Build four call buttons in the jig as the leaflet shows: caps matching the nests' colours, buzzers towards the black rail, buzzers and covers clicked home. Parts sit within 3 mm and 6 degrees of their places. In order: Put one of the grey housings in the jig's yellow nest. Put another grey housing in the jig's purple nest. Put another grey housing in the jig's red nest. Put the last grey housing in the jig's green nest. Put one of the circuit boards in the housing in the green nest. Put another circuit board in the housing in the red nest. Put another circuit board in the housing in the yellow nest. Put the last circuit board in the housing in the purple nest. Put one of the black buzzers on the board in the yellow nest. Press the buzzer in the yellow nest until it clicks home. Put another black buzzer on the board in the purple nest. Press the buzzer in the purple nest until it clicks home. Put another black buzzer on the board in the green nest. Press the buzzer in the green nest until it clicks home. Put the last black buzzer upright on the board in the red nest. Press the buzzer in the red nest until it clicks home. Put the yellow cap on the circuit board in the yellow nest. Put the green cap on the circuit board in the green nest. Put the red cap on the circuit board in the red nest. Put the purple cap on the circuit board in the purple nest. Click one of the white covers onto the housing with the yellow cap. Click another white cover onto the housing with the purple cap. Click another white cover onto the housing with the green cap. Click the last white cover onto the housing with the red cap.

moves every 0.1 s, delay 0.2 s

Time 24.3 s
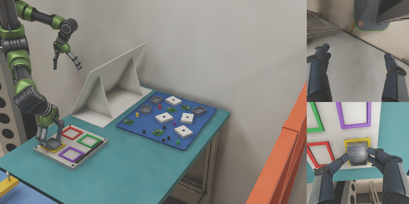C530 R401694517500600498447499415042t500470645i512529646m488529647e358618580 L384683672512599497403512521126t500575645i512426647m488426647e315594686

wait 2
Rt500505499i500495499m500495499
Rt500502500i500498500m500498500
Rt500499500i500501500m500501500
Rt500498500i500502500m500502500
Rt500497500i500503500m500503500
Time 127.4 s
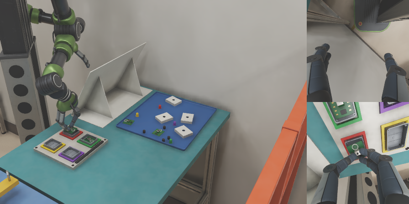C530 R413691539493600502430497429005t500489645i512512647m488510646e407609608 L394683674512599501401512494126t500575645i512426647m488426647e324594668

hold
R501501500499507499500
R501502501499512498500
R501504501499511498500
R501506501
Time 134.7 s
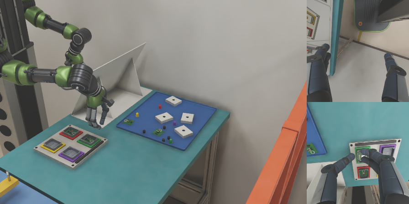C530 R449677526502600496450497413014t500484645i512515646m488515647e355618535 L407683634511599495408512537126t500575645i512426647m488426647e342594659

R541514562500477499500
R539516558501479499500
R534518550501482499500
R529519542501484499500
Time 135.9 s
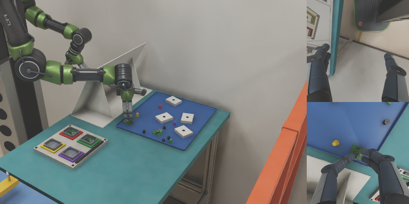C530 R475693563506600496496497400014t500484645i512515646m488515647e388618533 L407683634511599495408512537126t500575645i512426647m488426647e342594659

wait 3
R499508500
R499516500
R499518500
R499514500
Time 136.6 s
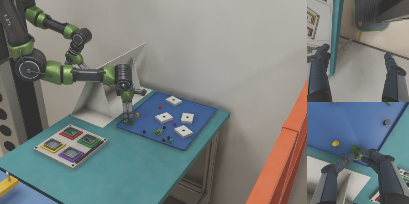C530 R475693563506600496496497400014t500484645i512515646m488515647e388618533 L407683634511599495408512536126t500575645i512426647m488426647e342594659

R499508500
hold
hold
hold
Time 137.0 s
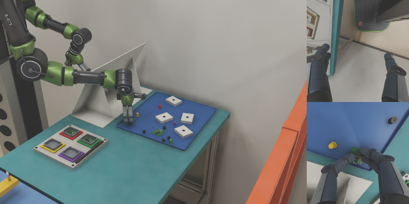C530 R475698563506600497496497400013t500485645i512515646m488515647e389618533 L407683634511599495408512537126t500575645i512426647m488426647e342594659

Rt500503501i500497501m500495500
Rt500504501i500496501
Ri500495500m500495500
R499503499500499500500t500502499i500497499m500498499
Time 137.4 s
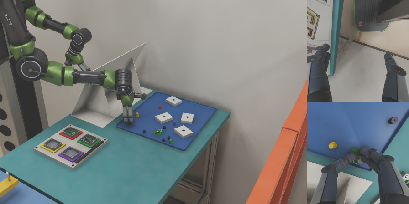C530 R475698563506600497496497400011t500486645i512514647m488513647e389618533 L407683634511599495408512536126t500575645i512426647m488426647e342594659

Rt500502499m500497499
Rt500504499i500497499m500495499
R499502499m500496499
R499499499t500503499
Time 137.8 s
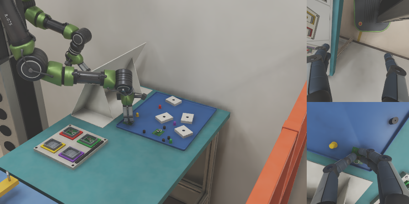C530 R475698563506600497497497400005t500488645i512510646m488511647e390618533 L407683634511599495408512536126t500575645i512426647m488426647e342594659

R499495498
R498488495
R497481490m500496499
R493478476
R488478462500498500500
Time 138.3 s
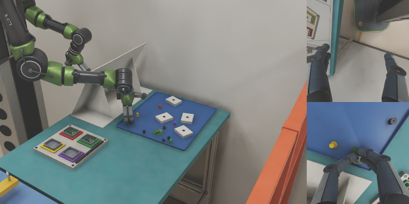C530 R475697563506600497497497400004t500489645i512508646m488511647e389618533 L407683634511599495408512537126t500575645i512426647m488426647e342594659

R482481450500491500500m500495498
R477484444500482500500
R473487446500473500500
R470490452500468500500
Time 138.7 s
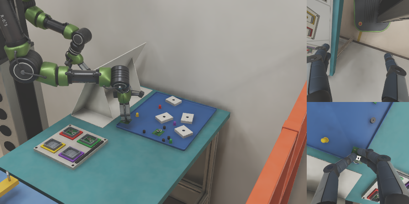C530 R472690553506600497500497400004t500489645i512508646m488512647e383619531 L407683634511599495408512537126t500575645i512426647m488426647e342594659

R466492459499464501500
R464494465498462499500
R461495471496462493500
R459496476494463487500
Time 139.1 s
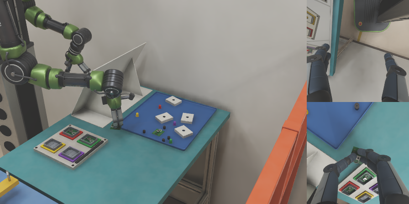C530 R462686536508600500532497405004t500489645i512508646m488511647e378620529 L407683634511599495408512536126t500575645i512426647m488426647e342594659

R458497481492463484500
R458498485490462485500
R460498488489460488500
R462499491489458491500
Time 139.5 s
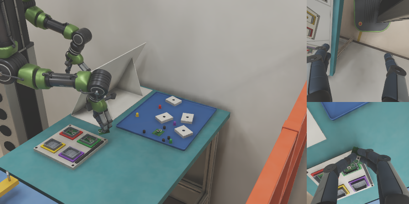C530 R450684528520598500567486428004t500489645i512508646m488511647e366620531 L407683634511599495408512537126t500575645i512426647m488426647e342594659

R464499493489456495500
R465500494489456499500
R466500494489456502500
R466500495490456505500
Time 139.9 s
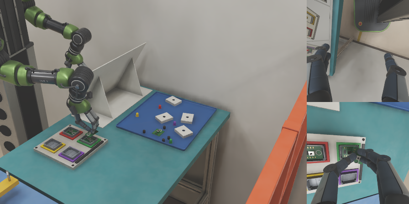C530 R437684524532595501590470468004t500489645i512508646m488511647e351618534 L407683634511599495408512536126t500575645i512426647m488426647e342594659

R466501495491456507500
R466501496492456510500
R466502495493457512500
R467502495494458514500
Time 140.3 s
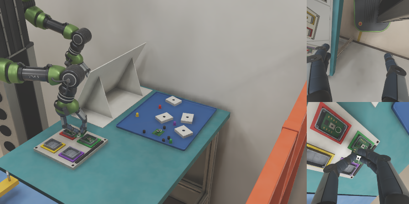C530 R425684523527596505594472519004t500489645i512508646m488511647e342615534 L407683634511599495408512537126t500575645i512426647m488426647e342594659

R467504494495459516500
R468505494496460516500
R470506493497462512500
R472506493498464507500
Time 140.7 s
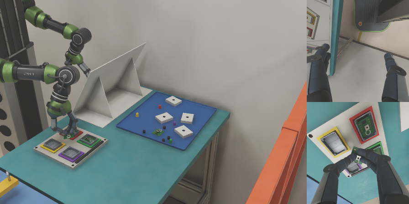C530 R414685521510599508576488563004t500489645i512508646m488511647e337614531 L407683634511599495408512537126t500575645i512426647m488426647e342594659

R477506492499468503500
R480506493500472501500
R485507494500477500500
R488507495500481499500
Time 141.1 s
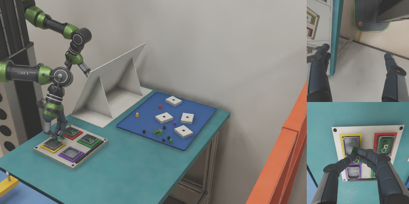C530 R404687519496600506544496590004t500489645i512508646m488511647e331611529 L407683634511599495408512537126t500575645i512426647m488426647e342594659

R493508496500487499500
R495507497500492500500
R498505499500496500500
hold
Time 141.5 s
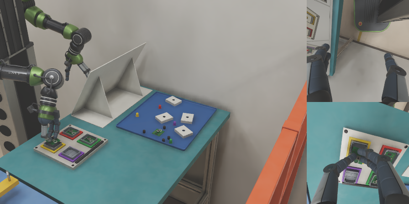C530 R399689517495600505522496597004t500489645i512508646m488511647e324607528 L407683634512599495408512537126t500575645i512426647m488426647e342594659

R500501500
hold
hold
hold
hold
